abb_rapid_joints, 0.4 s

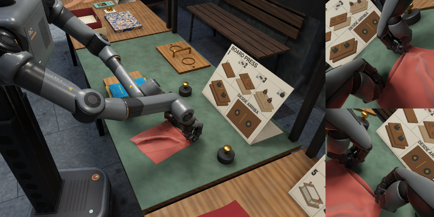R joints 50 23 -56 49 65 -46 -14, 682 -128 21, -12 -10 -99, 75 65 -16, 0, tips 16 44 121, 24 56 124, 6 56 124, -13 52 121. L joints 44 12 -68 62 14 -62 80, 616 -21 16, -8 -2 -100, -99 -14 8, 0, tips 17 -51 118, 24 -57 124, 6 -54 122, -13 -54 121. Torso joints 783. Base. Camera 510 -953 899, 5 76 -65, 100 -8 -1
T_ROB_R: MoveAbsJ [50.1,23.2,-55.5,48.9,64.6,-45.9,-13.9], vmax, fine, tool0;
T_ROB_R: g_MoveTo 0.0;
T_ROB_R: Set_thumb [16.0,43.8,121.2];
T_ROB_R: Set_index [24.3,55.6,123.9];
T_ROB_R: Set_middle [5.6,56.4,123.8];
T_ROB_R: Set_ring [-13.0,51.8,121.0];
T_ROB_L: MoveAbsJ [44.1,11.8,-68.5,62.5,13.9,-62.1,79.7], vmax, fine, tool0;
T_ROB_L: g_MoveTo 0.0;
T_ROB_L: Set_thumb [17.4,-50.7,118.0];
T_ROB_L: Set_index [24.4,-57.0,123.6];
T_ROB_L: Set_middle [5.6,-54.2,122.4];
T_ROB_L: Set_ring [-13.2,-54.1,120.8];
Set_torso [783.4];
Set_base [0.0,0.0,0.0];

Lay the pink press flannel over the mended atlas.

T_ROB_R: MoveAbsJ [50.2,23.1,-55.5,48.8,64.6,-45.9,-13.9], vmax, fine, tool0;
T_ROB_R: Set_thumb [21.9,71.3,105.8];
T_ROB_R: Set_index [22.3,36.8,114.9];
T_ROB_R: Set_middle [5.6,48.1,119.6];
T_ROB_R: Set_ring [-13.2,52.6,121.1];
T_ROB_L: MoveAbsJ [44.0,11.9,-68.4,62.8,14.1,-62.4,79.6], vmax, fine, tool0;
T_ROB_L: Set_thumb [16.8,-39.6,123.8];
T_ROB_L: Set_index [24.3,-55.3,125.0];
T_ROB_L: Set_middle [5.6,-54.8,125.1];
T_ROB_L: Set_ring [-13.1,-50.8,120.8];
